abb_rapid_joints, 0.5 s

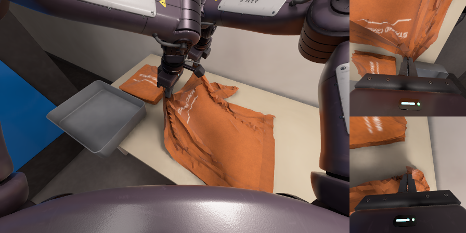R joints 118 8 -127 61 -61 19 -86, 698 -116 248, 41 -4 -91, 71 -61 35, 2. L joints 133 3 -122 92 -68 37 56, 481 17 249, 8 13 -99, -90 44 -2, 2. Torso joints 699. Base. Head 0 55. Camera 120 -8 604, 57 0 -82, 0 -100 -1
T_ROB_R: MoveAbsJ [118.2,8.0,-127.1,60.9,-61.3,19.1,-86.3], vmax, fine, tool0;
T_ROB_R: g_MoveTo 2.0;
T_ROB_L: MoveAbsJ [133.3,3.3,-121.9,92.0,-68.3,37.1,56.5], vmax, fine, tool0;
T_ROB_L: g_MoveTo 2.3;
Set_torso [699.2];
Set_base [0.0,0.0,0.0];
Set_head [-0.1,55.0];

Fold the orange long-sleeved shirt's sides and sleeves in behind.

T_ROB_R: MoveAbsJ [119.2,8.0,-126.2,60.9,-63.3,19.4,-96.9], vmax, fine, tool0;
T_ROB_R: g_MoveTo 0.4;
T_ROB_L: MoveAbsJ [135.3,3.1,-122.4,92.0,-67.3,39.6,46.7], vmax, fine, tool0;
T_ROB_L: g_MoveTo 1.5;
Set_base [0.0,-0.1,0.0];
